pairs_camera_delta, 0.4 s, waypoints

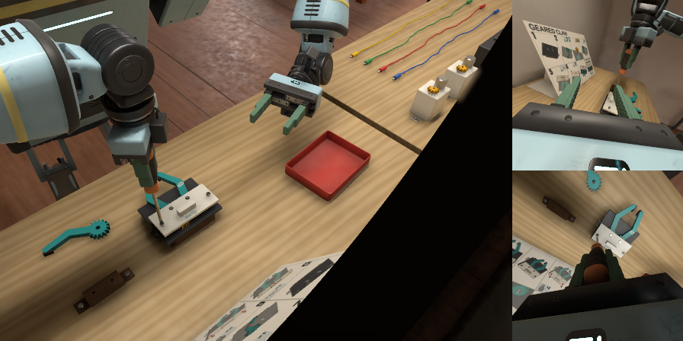R -177 2 648, -2 68 74, -1 -74 68, 29. L 29 -94 755, -48 64 -60, -88 -36 31, 60. Base. Camera 688, 2 -68 -74

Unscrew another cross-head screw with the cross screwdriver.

R: position x=-1 y=+2 z=+2 rotation rx=+0.5 ry=-18.0 rz=-19.7 grip=-29 | L: position x=+0 y=+0 z=-1 | base forward=+0 left=+0 turn_left=+0.0
